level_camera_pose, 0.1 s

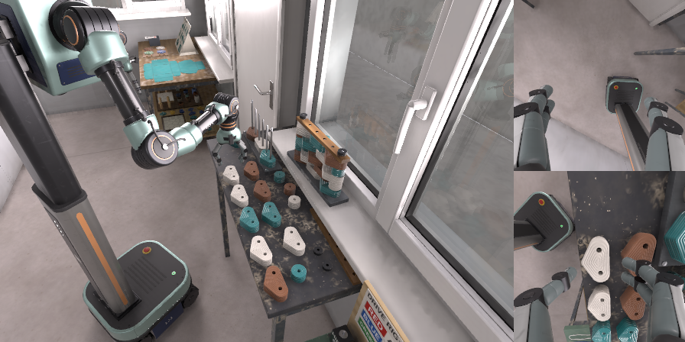R -102 695 939, 1 100 1, 95 -1 30, 64, tips 0 -41 145, 12 40 147, -12 40 146. L -621 605 1413, 0 100 0, 78 0 -62, 126, tips 0 75 145, 12 -74 147, -12 -74 147. Base. Camera 782, 0 62 78, 100 0 0
R474674485501600501595499530064t500500500i500500500m500500500 L345651603500600500578500438126t500500500i500500500m500500500 B500500500

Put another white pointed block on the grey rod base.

R474680483500600501595500530065
